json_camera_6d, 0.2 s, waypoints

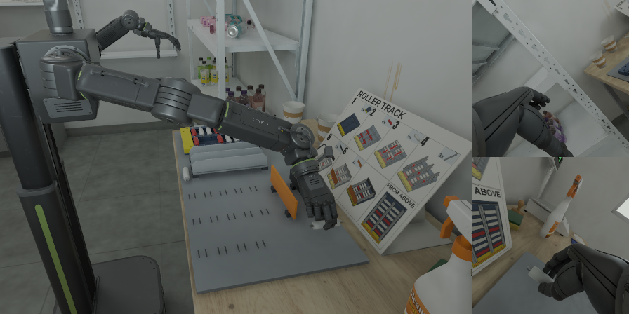R 208 150 752, 20 92 32, 18 29 -94, 13, tips 13 24 105, 20 50 105, 6 50 106, -8 34 52, -17 33 47. L -300 -468 1466, 30 80 52, -91 40 -9, 81, tips 13 10 103, 18 -89 104, 3 -90 105, -11 -90 102, -24 -88 86. Base. Camera 541, 0 -89 -46
{"right": {"position": [0.208, 0.150, 0.752], "rotation": [0.963, -0.248, 0.106, 0.178, 0.289, -0.941], "gripper": 0.013, "thumb": [0.013, 0.024, 0.105], "index": [0.020, 0.050, 0.105], "middle": [0.006, 0.050, 0.106], "ring": [-0.008, 0.034, 0.052], "little": [-0.017, 0.033, 0.047]}, "left": {"position": [-0.300, -0.468, 1.466], "rotation": [0.282, 0.445, -0.850, -0.912, 0.398, -0.094], "gripper": 0.081, "thumb": [0.013, 0.010, 0.103], "index": [0.018, -0.089, 0.104], "middle": [0.003, -0.090, 0.105], "ring": [-0.011, -0.090, 0.102], "little": [-0.024, -0.088, 0.086]}, "base": [0.000, 0.000, 0.000]}

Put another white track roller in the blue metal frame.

{"right": {"position": [0.180, 0.097, 0.772], "rotation": [0.921, -0.326, 0.215, 0.319, 0.310, -0.896], "gripper": 0.001, "thumb": [0.014, 0.039, 0.101], "index": [0.018, 0.043, 0.103], "middle": [0.005, 0.042, 0.103], "ring": [-0.009, 0.034, 0.051], "little": [-0.017, 0.033, 0.045]}, "left": {"position": [-0.300, -0.469, 1.466], "rotation": [0.282, 0.444, -0.850, -0.912, 0.400, -0.093], "gripper": 0.081, "thumb": [0.013, 0.010, 0.103], "index": [0.018, -0.089, 0.104], "middle": [0.003, -0.090, 0.105], "ring": [-0.011, -0.090, 0.102], "little": [-0.024, -0.088, 0.086]}, "base": [0.000, 0.000, 0.000]}
